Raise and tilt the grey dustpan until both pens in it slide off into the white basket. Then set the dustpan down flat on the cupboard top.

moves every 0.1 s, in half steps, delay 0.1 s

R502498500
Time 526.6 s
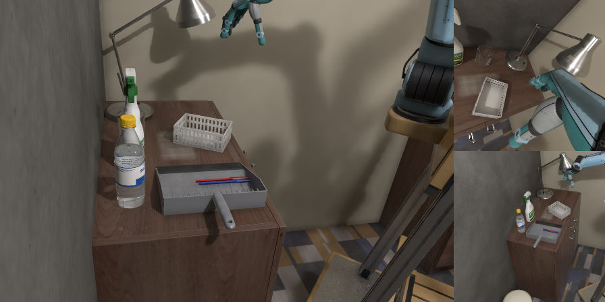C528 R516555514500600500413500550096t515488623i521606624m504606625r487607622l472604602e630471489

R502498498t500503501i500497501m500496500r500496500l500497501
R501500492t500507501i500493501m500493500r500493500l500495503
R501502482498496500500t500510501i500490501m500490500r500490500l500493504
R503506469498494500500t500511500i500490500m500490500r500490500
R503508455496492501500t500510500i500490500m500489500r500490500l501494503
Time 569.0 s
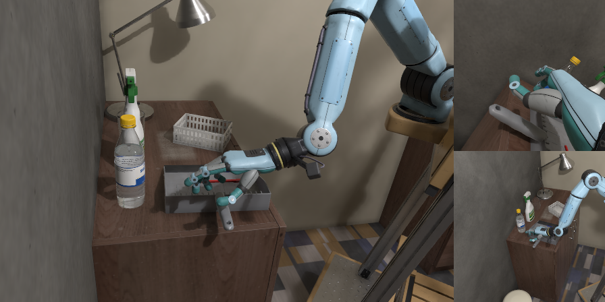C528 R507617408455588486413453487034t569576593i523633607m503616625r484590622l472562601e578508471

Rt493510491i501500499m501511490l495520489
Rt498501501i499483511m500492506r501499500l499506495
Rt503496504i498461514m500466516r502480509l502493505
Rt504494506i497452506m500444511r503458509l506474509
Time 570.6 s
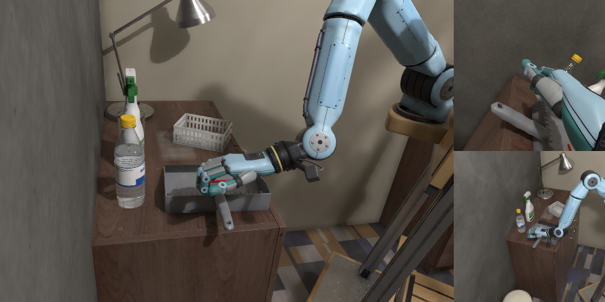C528 R507620408455588485413453488000t565596580i523581605m505584612r487579606l469569591e576510471

R499540496494500499500
R497542496492500499500
R497544496492500499500
R499544496492500499500
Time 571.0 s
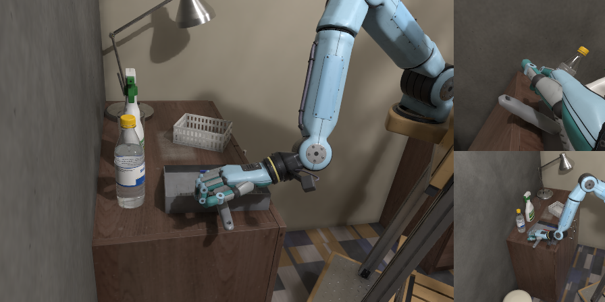C528 R506627407456588482412453490000t565596580i523581605m505584612r487579606l469569591e572515470

R499542496492500499500
R499536496494500499500
R500530498494500499500
R500522498
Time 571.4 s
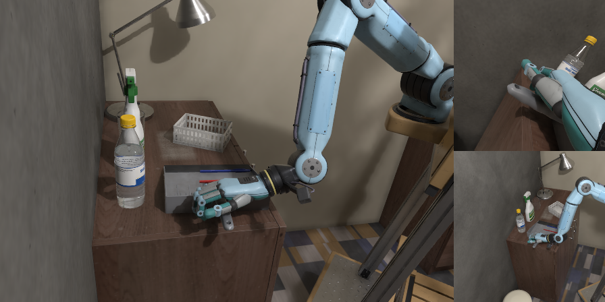C528 R506634406456587478412453492000t565596580i523581605m505584612r487579606l469569591e568522469

R500516500
R502508500498500500500
hold
Rt500499500
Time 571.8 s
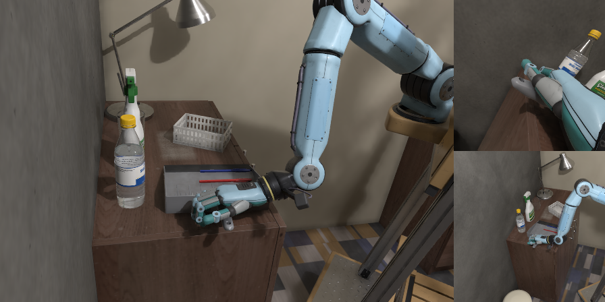C528 R505637406456587476412454493000t565596580i523581605m505584612r487579606l469569591e567525469

hold
hold
hold
hold
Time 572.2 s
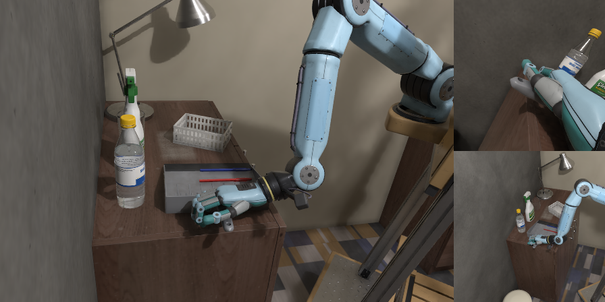C528 R505638406457587476412454493000t564596579i523581605m505584612r487579606l469569591e566525469

R502498500i500491496m500491495r501491496l501493496
Ri499487493m500486492r501486492l501489493
Ri499488493m500486492r501487492l501489493
Ri499489491m500488491r500489491l501491492
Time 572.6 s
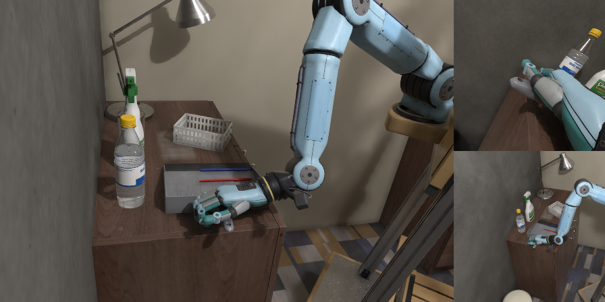C528 R505638406457587476412454493000t564595579i523572601m505575607r488570602l469562587e566525469

Ri500491491m500490490r500490490
Ri500498498m500498498r500498498l500499499
Rt500501500i500498498m500498498r500498498l500499498
Ri500498497m500497497r500498497l500498498
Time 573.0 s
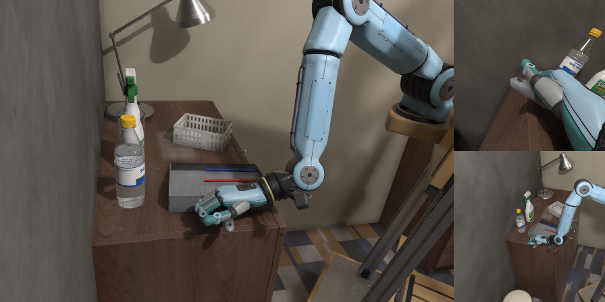C528 R505638406457587475412454493000t565595579i522562592m505563597r488559592l470555581e566525469

Ri500497497m500497496r500497497l500498498
Ri500497497m500497496r500498497l500498498
Ri500498497m500498497r500498497
Ri500499498r500499498
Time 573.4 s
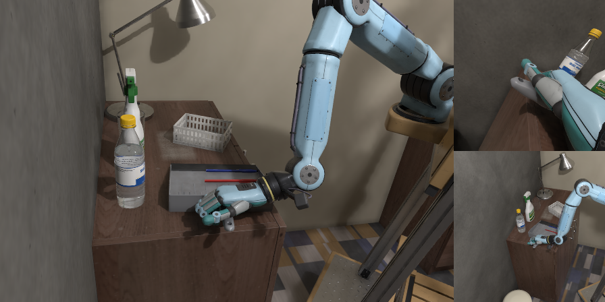C528 R505638406457587475412454493000t565596579i522559589m505560593r488556589l470553580e566525469

Ri500499499
Ri500499499m500499499r500499499
hold
hold
Rt500499500i500501502m500501502r500501502l500501501
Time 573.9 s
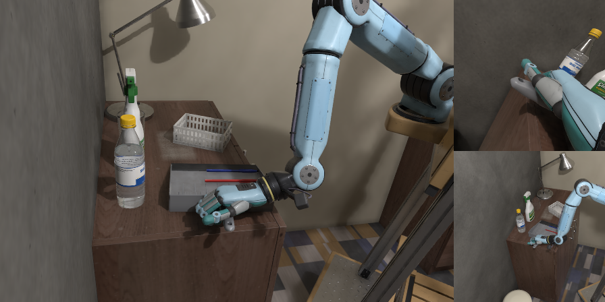C528 R505638406457587475412454493000t565596579i522557586m505558590r488554586l470553579e566525469

Ri500508508m500509509r500508509l500503503
Ri501517516m500516515r499514514l499509508
Rt500500501i501520515m500519514r500518516l499511509
R502498500i501513507m500514508r500516510l499509506
